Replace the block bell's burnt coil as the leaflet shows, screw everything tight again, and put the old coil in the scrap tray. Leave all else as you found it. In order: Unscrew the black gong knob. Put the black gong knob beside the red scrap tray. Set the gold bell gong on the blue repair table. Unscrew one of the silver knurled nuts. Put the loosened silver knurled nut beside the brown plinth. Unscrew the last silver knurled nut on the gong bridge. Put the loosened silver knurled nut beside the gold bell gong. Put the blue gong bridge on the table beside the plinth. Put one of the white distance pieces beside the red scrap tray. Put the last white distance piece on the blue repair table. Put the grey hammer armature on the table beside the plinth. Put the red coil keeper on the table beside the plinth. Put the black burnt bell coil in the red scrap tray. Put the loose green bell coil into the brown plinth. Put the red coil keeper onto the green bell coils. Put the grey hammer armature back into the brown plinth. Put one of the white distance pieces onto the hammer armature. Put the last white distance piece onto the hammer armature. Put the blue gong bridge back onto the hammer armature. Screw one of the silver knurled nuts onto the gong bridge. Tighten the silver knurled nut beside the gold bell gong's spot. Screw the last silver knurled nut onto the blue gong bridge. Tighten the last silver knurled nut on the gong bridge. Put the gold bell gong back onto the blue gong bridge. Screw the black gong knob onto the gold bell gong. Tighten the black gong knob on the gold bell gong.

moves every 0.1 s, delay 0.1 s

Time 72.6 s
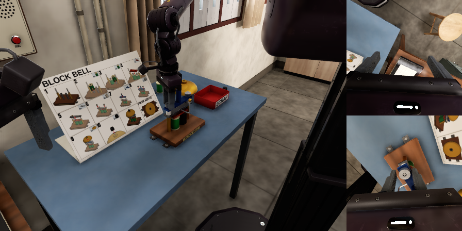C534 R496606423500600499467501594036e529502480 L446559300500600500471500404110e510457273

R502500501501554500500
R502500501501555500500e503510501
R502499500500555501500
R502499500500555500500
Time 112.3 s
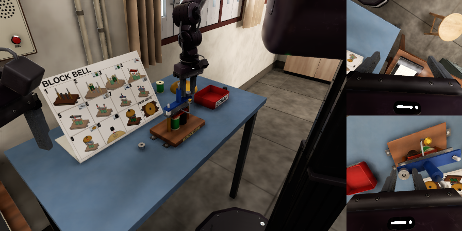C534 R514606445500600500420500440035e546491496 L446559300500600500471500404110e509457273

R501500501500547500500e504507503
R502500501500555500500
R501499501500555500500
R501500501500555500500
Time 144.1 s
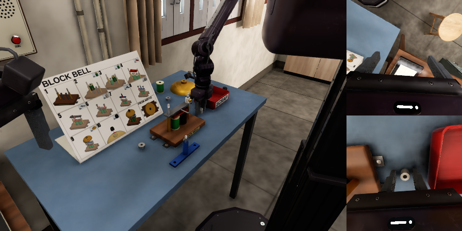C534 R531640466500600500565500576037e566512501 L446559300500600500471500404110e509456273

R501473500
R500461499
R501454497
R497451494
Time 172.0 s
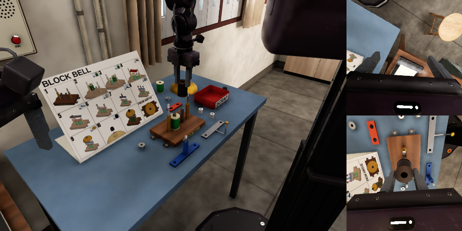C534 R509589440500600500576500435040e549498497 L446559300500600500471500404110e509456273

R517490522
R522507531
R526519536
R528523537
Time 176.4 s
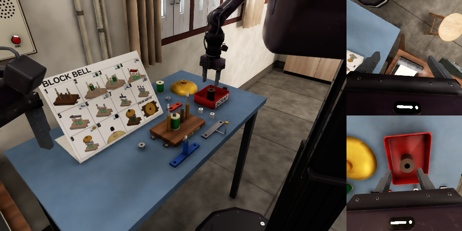C534 R544616496500600500576500435058e598496506 L447559300500600500471500404110e509456274

R454498518
R450502519e453507501
R449502518
R449500518
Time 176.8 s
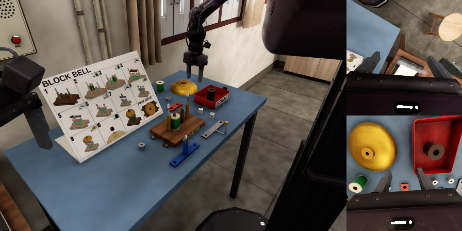C534 R523616504500600500576500435058e583499507 L446559301500600500471500404110e509456274

R451500516
R450500517
R450500518
R452502518
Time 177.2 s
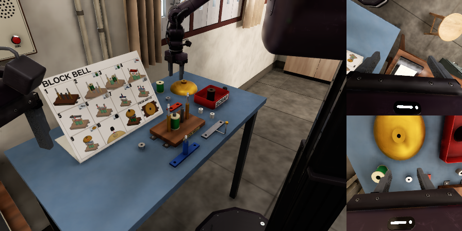C534 R500616512500600500576499435058e563503503 L446559300500600500471500404110e509457273

R458506517
R466511514e449520461
R480515508e462521464
R493517503
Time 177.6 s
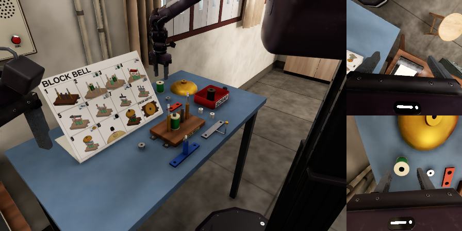C534 R482620518501600499576499435058e541510490 L446559300500600500471500404110e509456273

R501512501
hold
hold
hold
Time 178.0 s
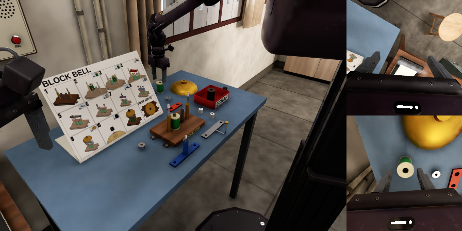C534 R481625519500600500576500435058e536515483 L446559300500600500471500404110e510457273

hold
R503499499
R504503498
R505509497
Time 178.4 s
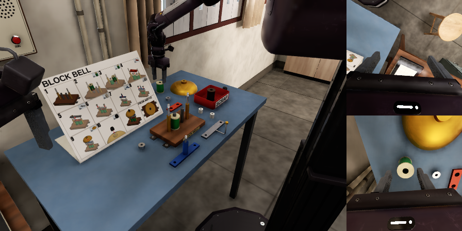C534 R481625519500600500576500435058e536515483 L446559300500600500471500404110e509456273

R505513497
R503511499
R502506499
hold
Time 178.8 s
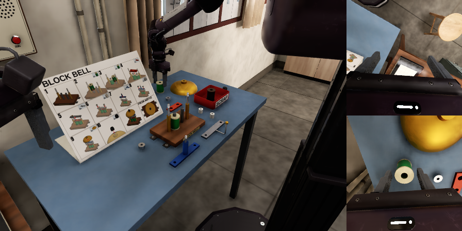C534 R482630518500600500576500435058e534521478 L446559300500600500471500404110e509457273

hold
R503498499500500500473
hold
R503499498
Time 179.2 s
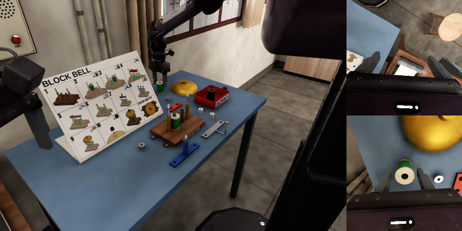C534 R482631519500600500576500435058e534522477 L446559300500600500471500404110e509456273

hold
hold
hold
hold
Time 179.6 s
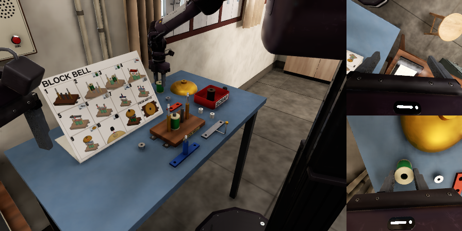C534 R482631518500600500576500435040e533522476 L446559300500600500471500404110e509457273

hold
R503497498
R504493498
R503487499
R503484499
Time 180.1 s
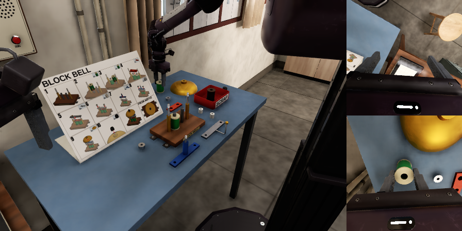C534 R482630518500600500576500435040e534521478 L446559300500600500471500404110e509457273

R503485498
R503490498
hold
hold
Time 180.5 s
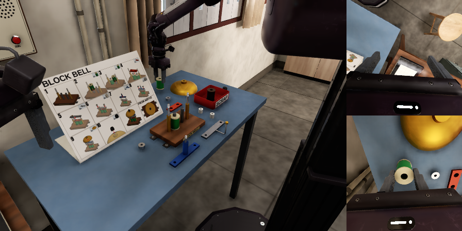C534 R482625518500600500576500435040e537516484 L446559300500600500471500404110e510456273

hold
hold
hold
R504497499
R505497499
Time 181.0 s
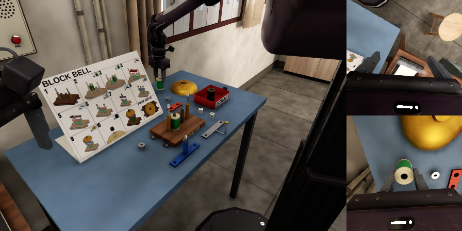C534 R482625518500600500576500435040e537516484 L446559300500600500471500404110e509456273

hold
hold
hold
R506492488
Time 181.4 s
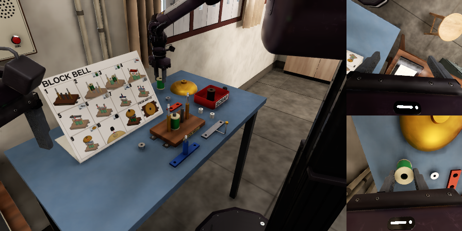C534 R483625518500600500576500435040e538515485 L446559300500600500471500404110e509457273

R511484476
R514476466
R515472459
R514470455
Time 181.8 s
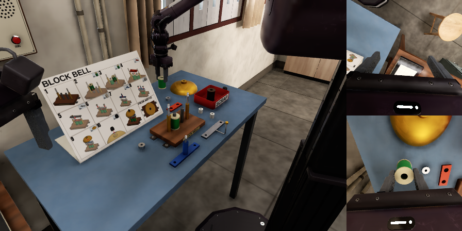C534 R486620509500600500576500435040e547508494 L446559300500600500471500404110e510457273

R514470454
R515471455
R516471457
R517471457
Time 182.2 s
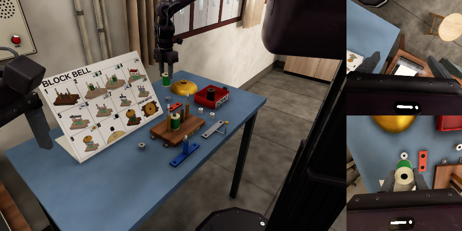C534 R492607490500600501576500435040e557502501 L446559300500600500471500404110e509456273

R517471456e502490502
R516471455
R515471455
R515472456e490490497
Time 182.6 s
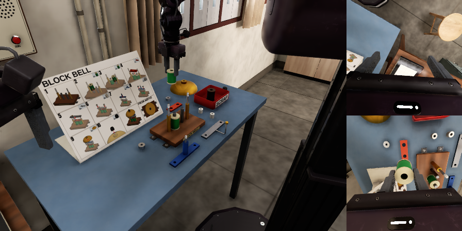C534 R499594471500600500576500435040e560498502 L446559300500600500471500404110e509456273

R515472456e484481495
R516473455e480473492 Le497500503
R516476456e476469489
R514488464e478478489
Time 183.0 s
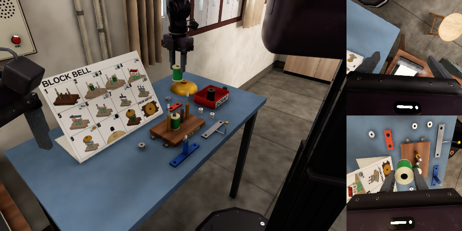C534 R505582452500600500576500435040e555490501 L446559300500600500471500404110e509456273

R511504473e481494490
R507525484e483510491
R503539494e486521493
R502545499e491528495 Le497500503
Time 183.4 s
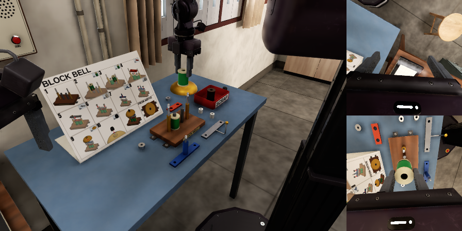C534 R510584439500600500576500435040e546486496 L446559300500600500471500404110e509456273

R501543499e492527494
R501533499e493519494
R502520500500500501500
R502509501
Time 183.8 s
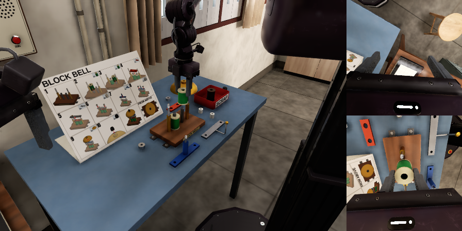C534 R509602439501600500576499435040e543497494 L446559300500600500471500404110e509456273

hold
hold
hold
hold
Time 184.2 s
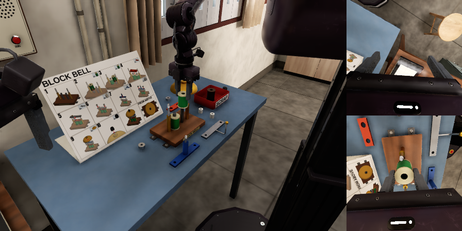C534 R510605439500600500576500435040e543498494 L446559300500600500471500404110e509456273

R501499500
R501500500
R501501501
R501501502
R501501502
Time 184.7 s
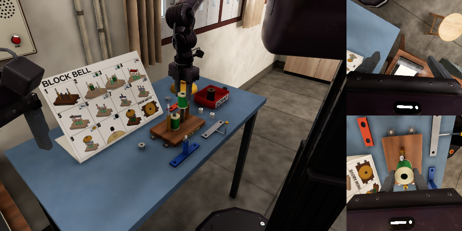C534 R509606439500600500576500435040e543499493 L446559300500600500471500404110e509456273

R501502501
R501503501
R502504500
R502504500
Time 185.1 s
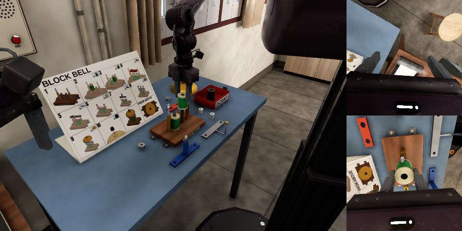C534 R509607439500600500576500435040e543499493 L446559300500600500471500404110e509456273

hold
R502500501
hold
hold
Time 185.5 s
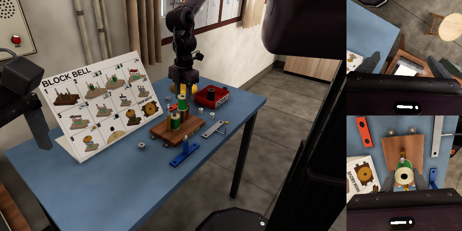C534 R509608439500600500576500435040e543500493 L446559300500600500471500404110e509456273

hold
hold
R502500501
R501500502
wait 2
R501508501
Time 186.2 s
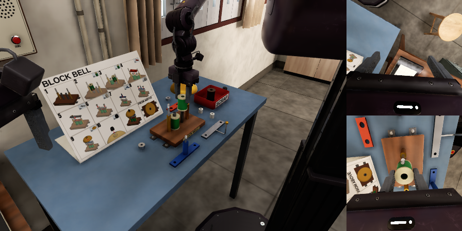C534 R509609439500600500576500435040e543500493 L446559300500600500471500404110e509456273

R502517501
R502520501
R501520501
R501521501e493510492
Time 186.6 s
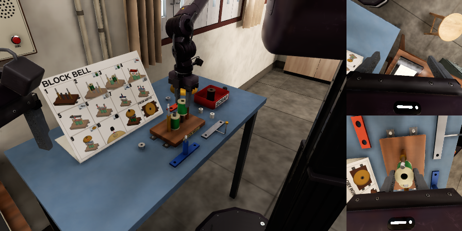C534 R509615440500600500576500435040e542504492 L446559300500600500471500404110e509456273

R501520501
R501515501
R501511501500500500515
R500506501
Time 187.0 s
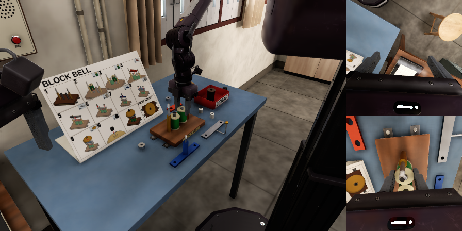C534 R509624439500600500576500435040e540508490 L446559300500600500471500404110e509456273

hold
hold
R501500501
hold
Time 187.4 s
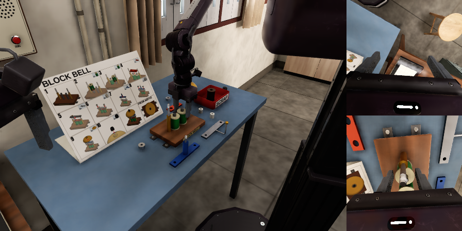C534 R509625440500600500576500435055e540509489 L446559300500600500471500404110e509456273

hold
hold
hold
hold
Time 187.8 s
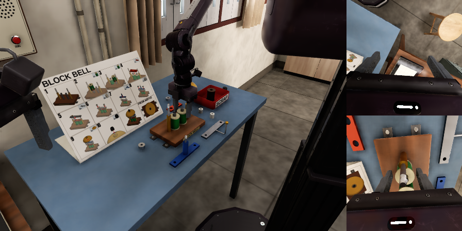C534 R509625439500600500576500435055e540509489 L446559300500600500471500404110e509456273

R500499501
hold
hold
hold
R502487499
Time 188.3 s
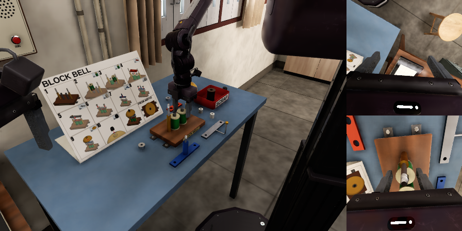C534 R509625440500600500576500435055e540509489 L446559300500600500471500404110e509456273

R502472499500500500492
R501460501e504477509
R501454504
R500454511
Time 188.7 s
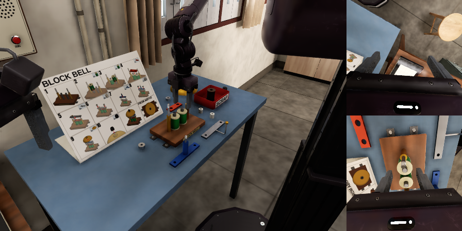C534 R509612440500600500576500435055e541503492 L446559300500600500471500404110e509456273

R499461520
R496479530500500500500
R493497538
R493510538e511497506
